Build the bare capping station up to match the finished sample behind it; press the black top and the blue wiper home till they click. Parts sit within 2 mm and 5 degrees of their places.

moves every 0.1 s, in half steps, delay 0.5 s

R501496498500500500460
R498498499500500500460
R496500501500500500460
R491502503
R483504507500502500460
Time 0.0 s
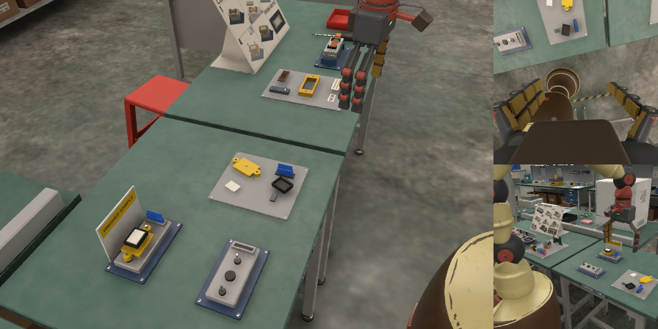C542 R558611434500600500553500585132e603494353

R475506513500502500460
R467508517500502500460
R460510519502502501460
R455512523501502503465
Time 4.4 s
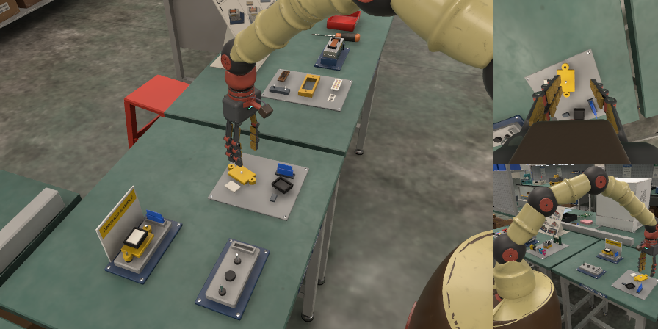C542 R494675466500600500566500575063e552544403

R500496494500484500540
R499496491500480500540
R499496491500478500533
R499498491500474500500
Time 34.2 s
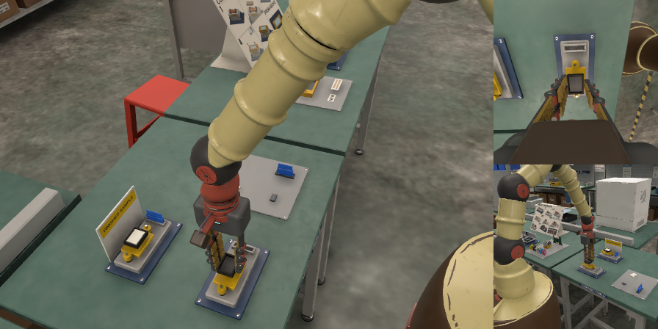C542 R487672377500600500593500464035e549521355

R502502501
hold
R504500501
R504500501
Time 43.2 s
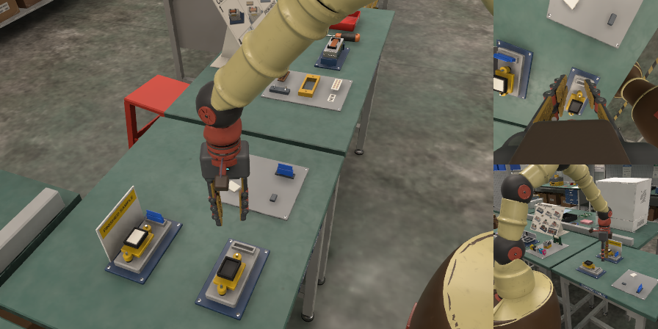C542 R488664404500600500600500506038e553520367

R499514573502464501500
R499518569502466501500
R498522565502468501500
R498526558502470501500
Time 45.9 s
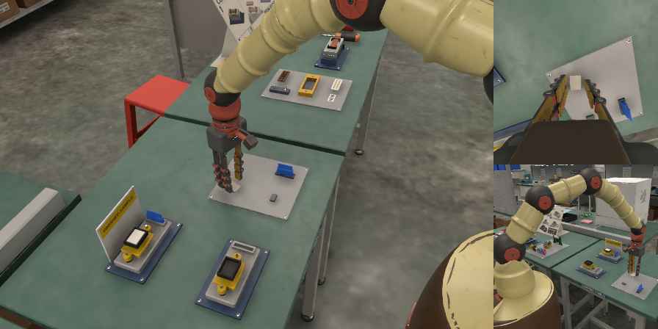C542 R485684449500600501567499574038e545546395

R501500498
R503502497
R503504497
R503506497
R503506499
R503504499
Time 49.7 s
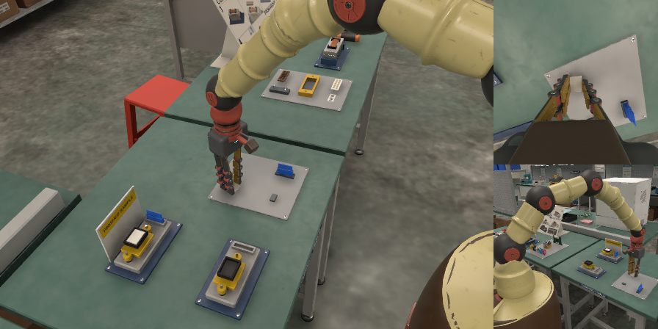C542 R485687449500600500567500574026e545547396

R501454477498520499500
R502454467499524497500
R502454456501528498500
R503456446500530500500
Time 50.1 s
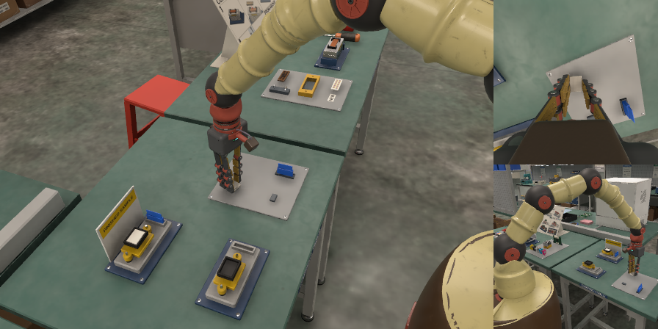C542 R485684448499600500567500574026e546545395

R504458436500532500500
R504462430498534499500
R505468422498536499500
R506474418498536499500
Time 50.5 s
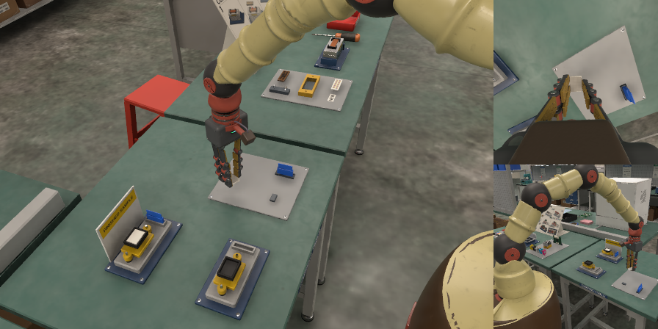C542 R485676445500600500575500566026e548539391

R505478413498538499500
R503482413498538499500
R503486413498538499500
R505490415497538501500
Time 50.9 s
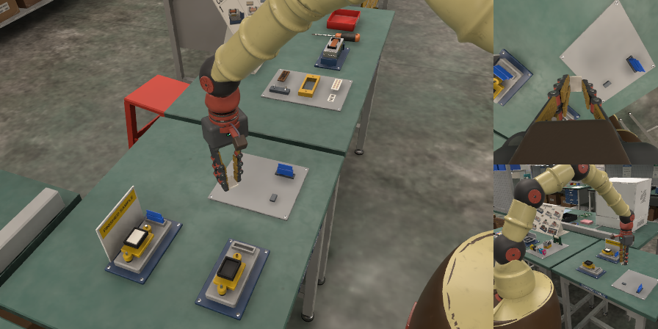C542 R486667432500600501589500545026e551530382

R503492419499536502500
R504494423500536500500
R505500426498534499500
R506506430498532499500
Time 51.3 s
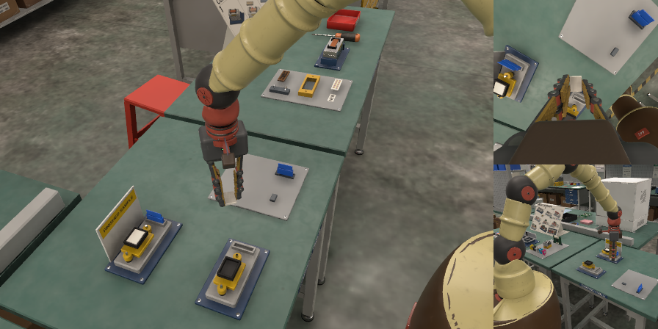C542 R486662414500600501598500519026e553523372

R503510438497528501500
R502514444497526501500
R502520454497522501500
R504524463500518500500
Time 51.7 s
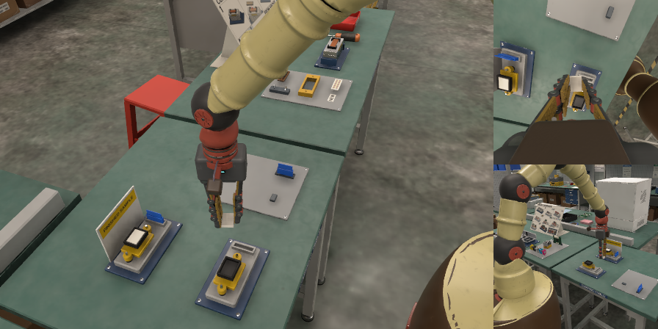C542 R486661397500600501600500492026e554518363

R506526477500510500500
R502522486
R502514494
R503508499
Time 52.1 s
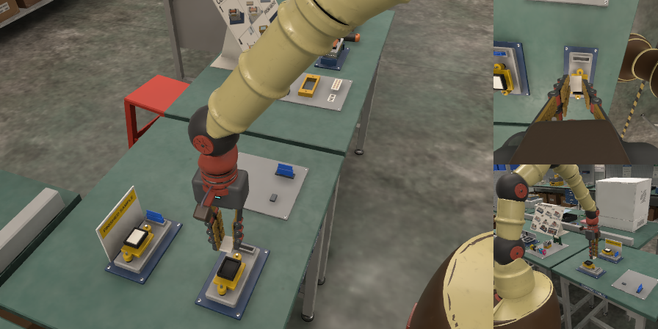C542 R487664383500600500596500471026e553518357

hold
hold
hold
hold
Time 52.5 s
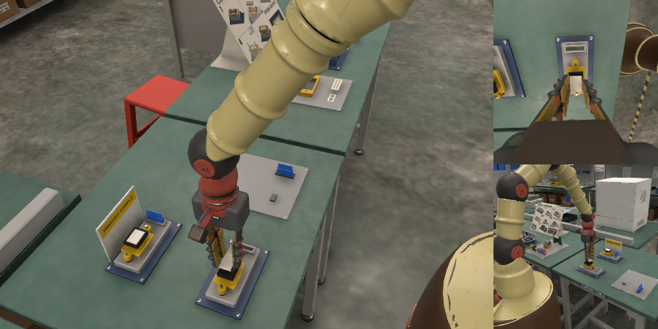C542 R487670377500600500593500463026e551520355

hold
hold
hold
hold
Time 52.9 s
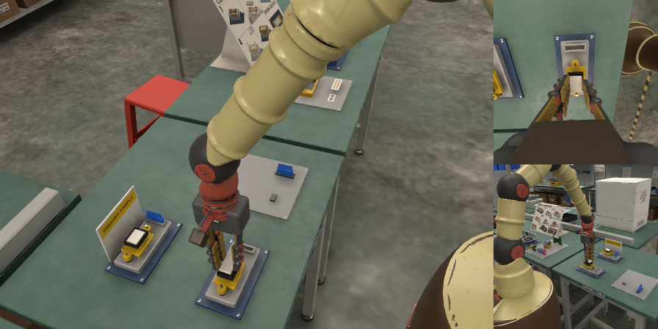C542 R487671377500600500593500464026e550521355

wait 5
R504496501
hold
hold
hold
R504498501
hold
R504500501
R503500503
R503500503
R504500501
R503502499
hold
R503500499
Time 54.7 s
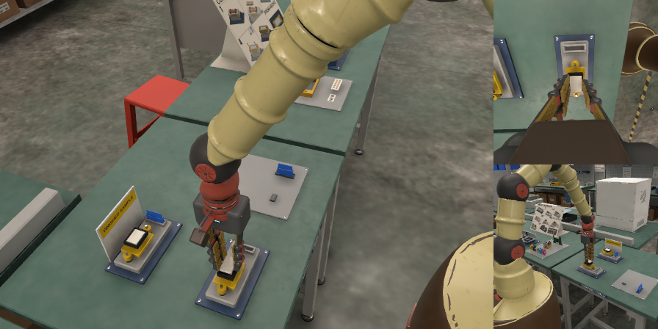C542 R487671377500600500593500464026e550521355

R504500501
hold
R502496501
hold
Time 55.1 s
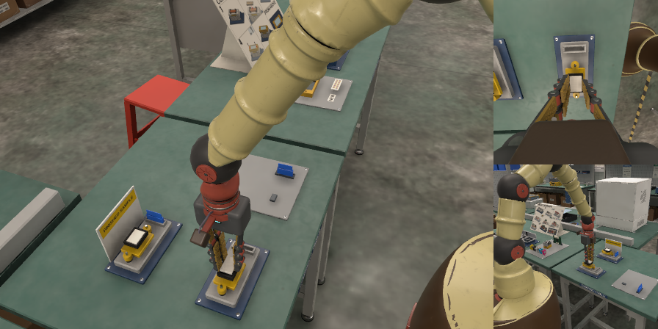C542 R487672377500600500593500464026e550521356

hold
hold
hold
hold
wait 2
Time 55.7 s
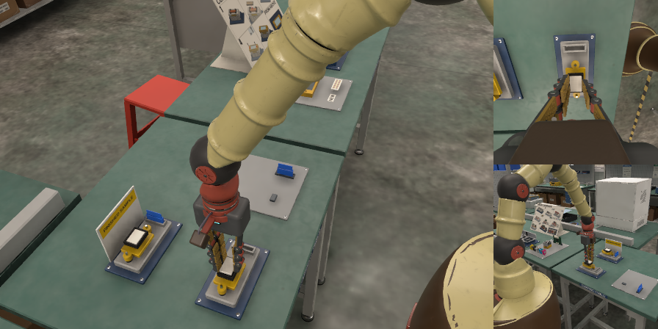C542 R487673377500600500593500464026e549522356

hold
R503498499
hold
hold
R504498501
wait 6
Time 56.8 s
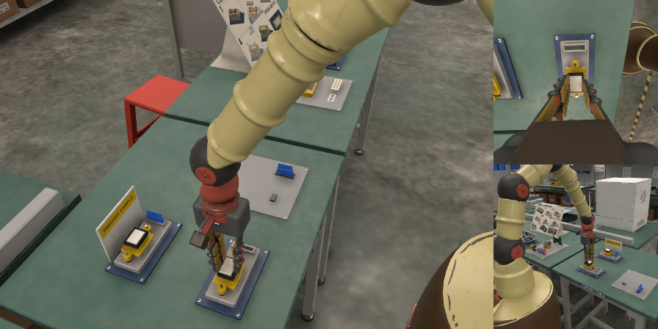C542 R487673377500600500593500464026e549522355

hold
R502498501500500500514
R502498501500500500506
hold
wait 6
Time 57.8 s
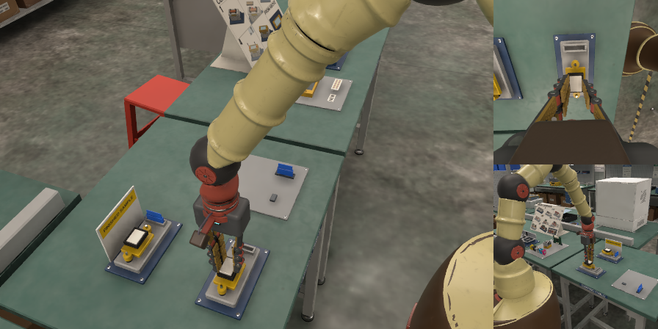C542 R487673377500600500593500464027e549522356

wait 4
R504496499
R504492499
R504488499
R502482501
R502480501
R501480503
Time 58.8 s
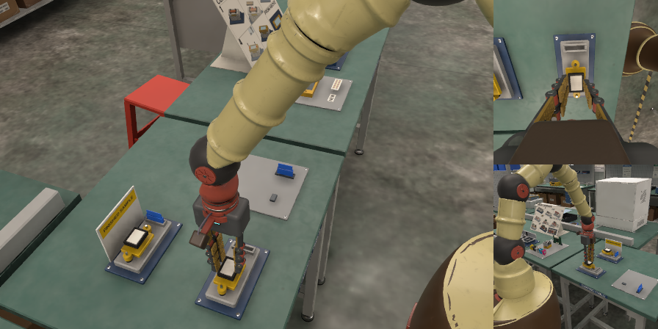C542 R487673377500600500593500464032e549522355

R502484501
R502486501
R502490501
hold
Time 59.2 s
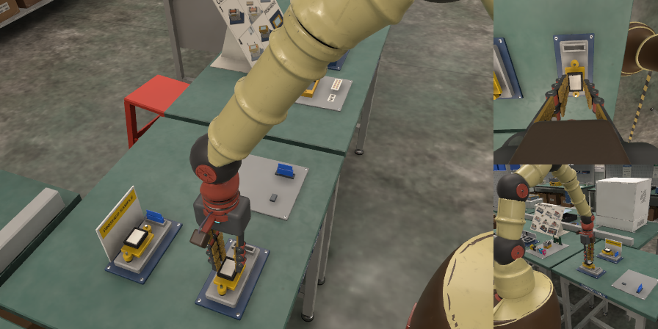C542 R487671377500600500593500464032e550521355

R502496501
hold
R502496501500500500490
R504494501
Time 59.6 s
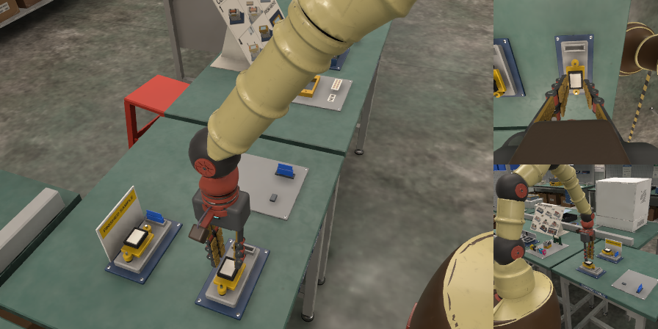C542 R487668377500600500593500464032e552519355

R505492504
R508488509500496500500
R510486516500492500500
R512484523500488500500
R514484528500484500500
R518484535500480500500
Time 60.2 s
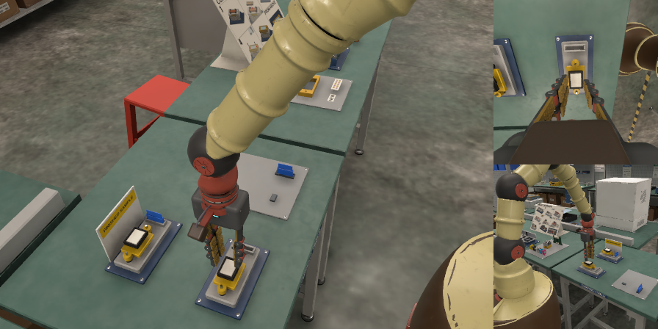C542 R487668377500600500593500464032e552519355

R520484540500478500500
R522486547500476500500
R523488552500474500500
R526488557500470500500
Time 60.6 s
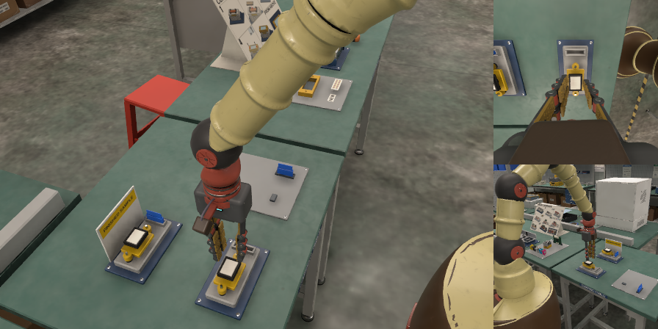C542 R488666380500600500595500468032e554518356

R527488559502468501500
R528490564502466501500
R527490566502466501500
R528492570501464498500
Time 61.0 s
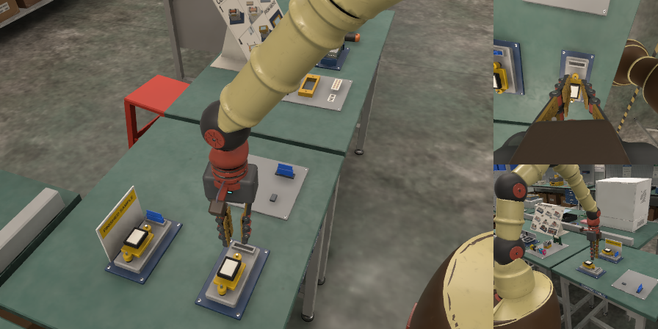C542 R492663388500600500599500484022e557516359

R531494571501462498500
R533496574500462500500
R533496574502462501500
R535498574502462501500
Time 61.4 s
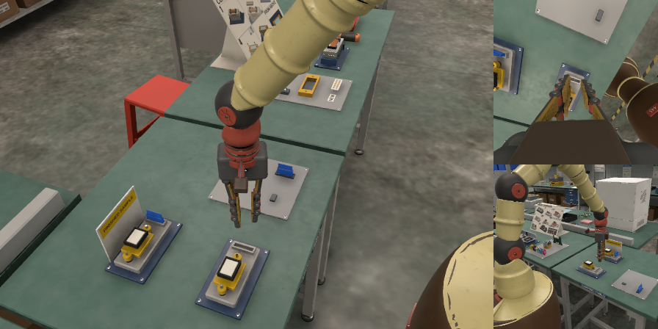C542 R497661400500600500600500506022e560516364

R535500573503462499500
R534502570503462499500
R533504567502462501500
R531508565500464500500
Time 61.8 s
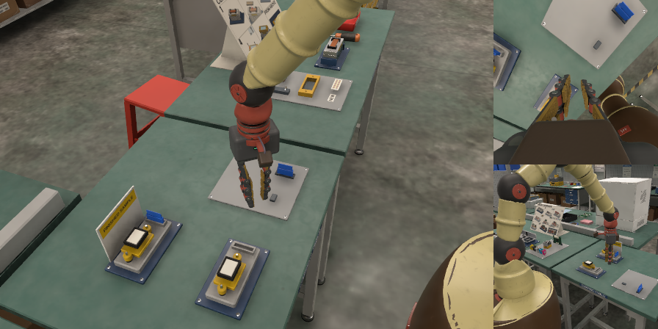C542 R502661415500600499594500533022e563517372

R529510564501464498500
R526510563503466499500
R525512559502468501500
R522512554502470501500
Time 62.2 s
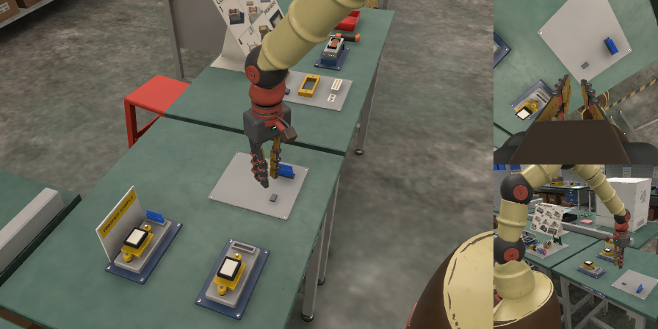C542 R509661431500600500582500558022e565519379

R520516549502472501500
R519520540502474501500
R516522535502478501500
R511524525503482499500
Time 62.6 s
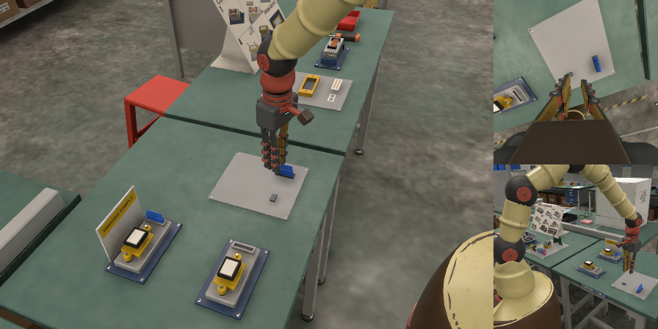C542 R515664444500600500564500577022e566523387

R507524517503484499500
R504522508
R504518501
R501510498
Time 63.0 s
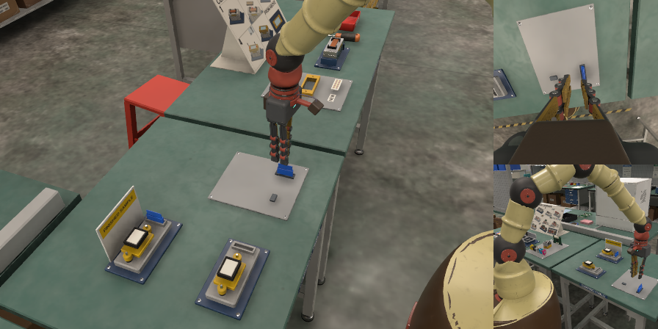C542 R519668455500600500547500588022e567527394

R501506496
hold
hold
hold
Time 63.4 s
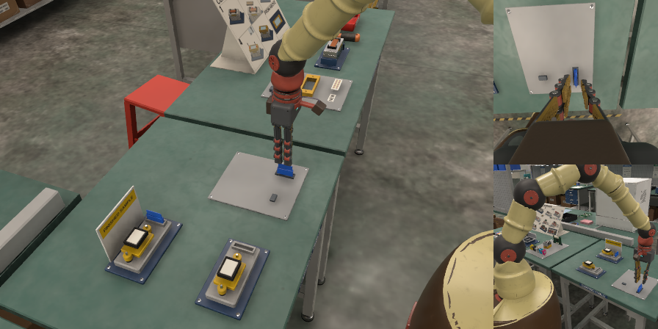C542 R521674459500600500537500593022e566531398

hold
hold
hold
hold
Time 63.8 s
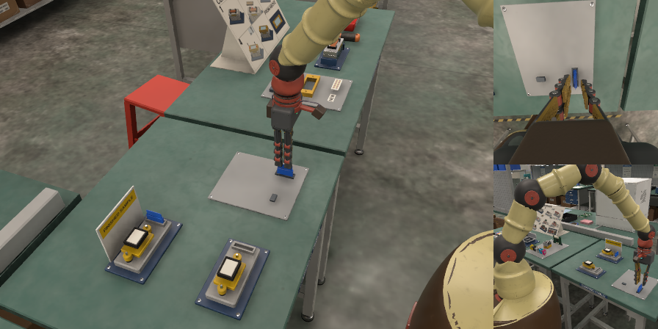C542 R521676459500600501537499593022e566533399

hold
hold
R499496496
R497496495
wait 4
R501500498
R501504498
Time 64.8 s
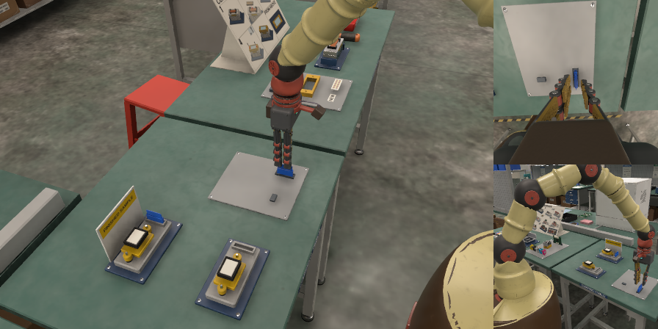C542 R520676459500600501537499593022e566533399

R503508499
R503508499
R501508498
R501508498
R501508496
R501508496
R499508497
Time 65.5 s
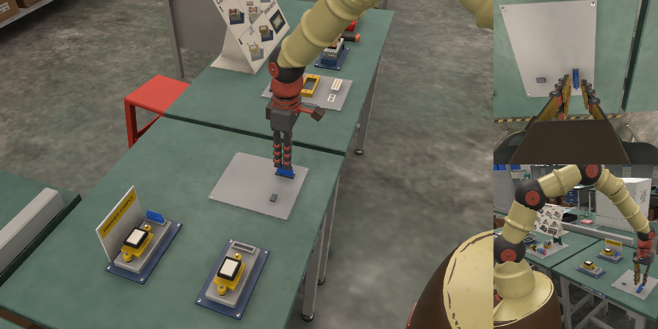C542 R521677459500600501537499593022e565533399

R501508498
R501510498
R503510497
R501508496
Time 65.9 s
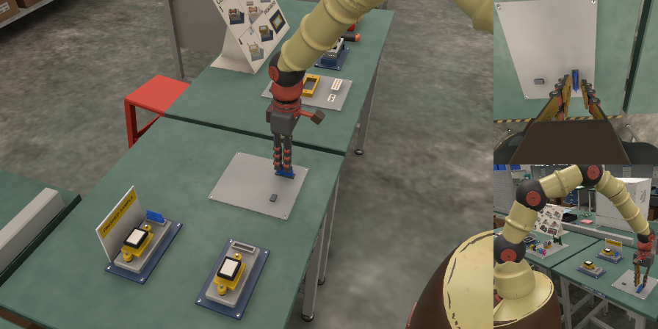C542 R521680459500600501537499593022e565535400

R501504498
R501502498
R501500498
hold
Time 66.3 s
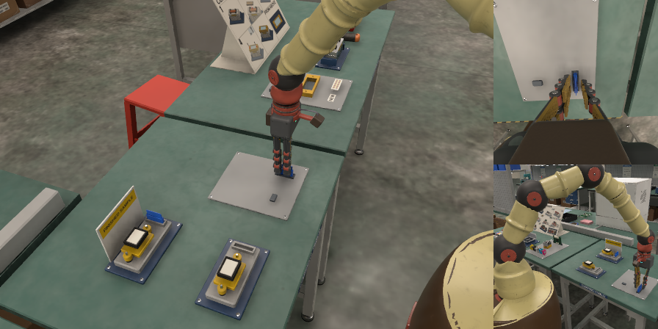C542 R520682459500600501537499593022e564537401

hold
R501496496500500500477
hold
hold
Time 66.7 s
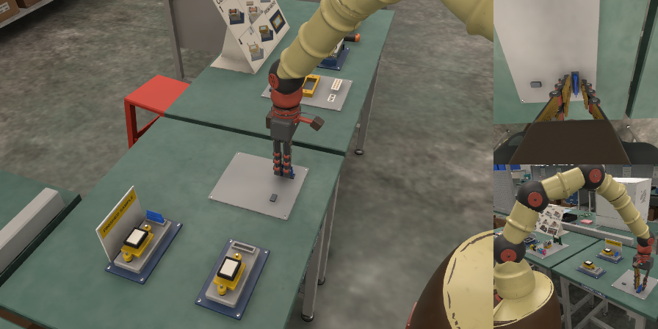C542 R520684459500600501537499593022e564538402

hold
hold
hold
hold
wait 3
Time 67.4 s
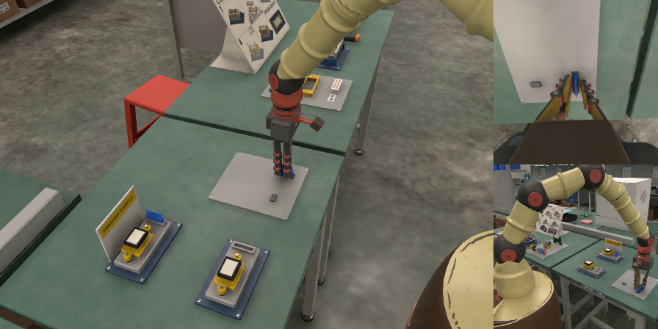C542 R521684459500600501537499593017e564538402

hold
hold
hold
hold
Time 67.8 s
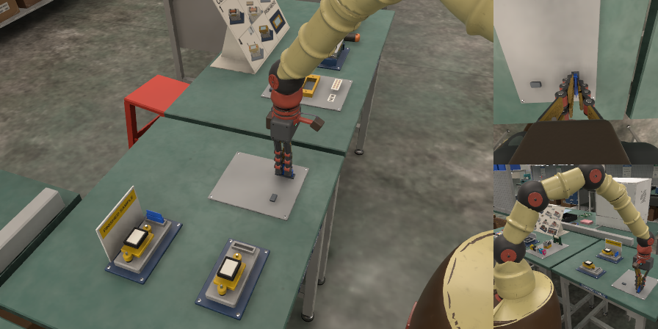C542 R521684459500600501537499593007e564538402

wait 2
R501494498
R501490498
R501482498
R501474498
R501464496
R501460492
R496454486
R492452480
R487454468
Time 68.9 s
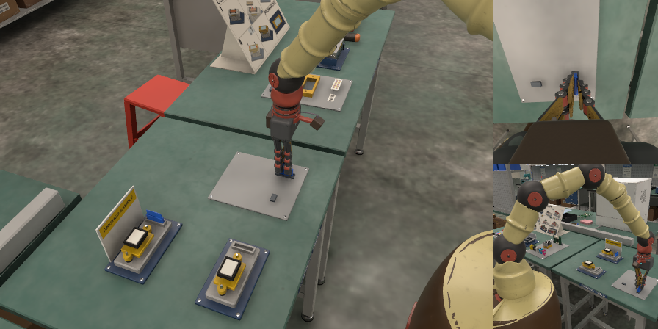C542 R521683459500600501537499593007e564537401

R483462456
R476468444
R472472436
R472478430
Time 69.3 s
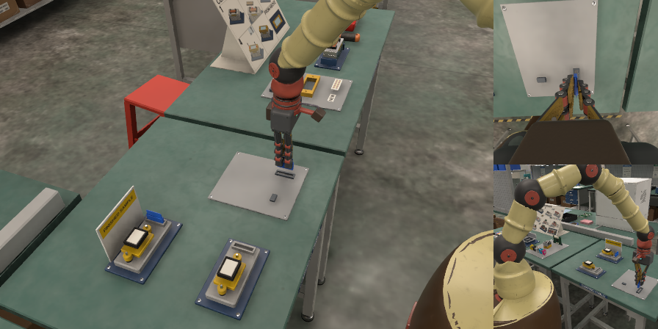C542 R520676458500600501537499593007e566532398

R474482426
R474484424
R472486424
R472492424
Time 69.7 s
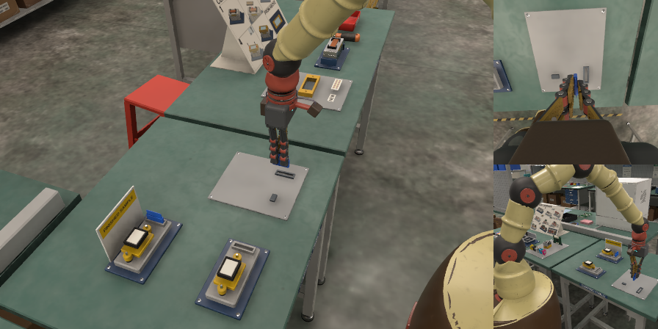C542 R517668452500600501537499593007e566526391

R472498424
R474500426
R475500429
R476502433
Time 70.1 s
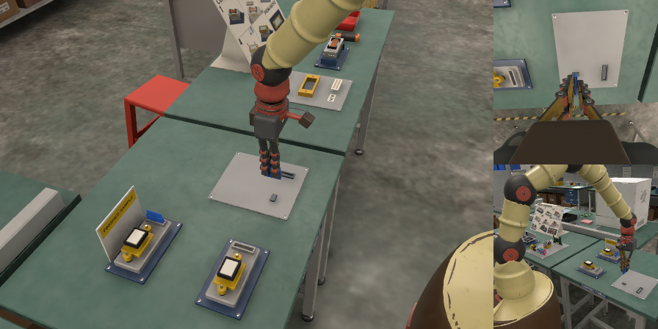C542 R510664435500600501537499593007e564521382

R479506436
R477508440
R479510443
R481512450
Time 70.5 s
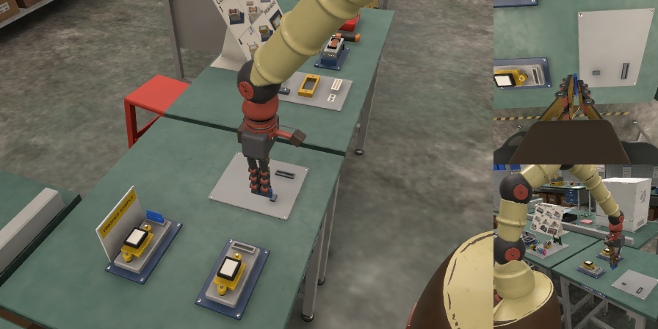C542 R505664421501600501537499593007e562519374

R483514456
R486518466
R490522473
R497522484
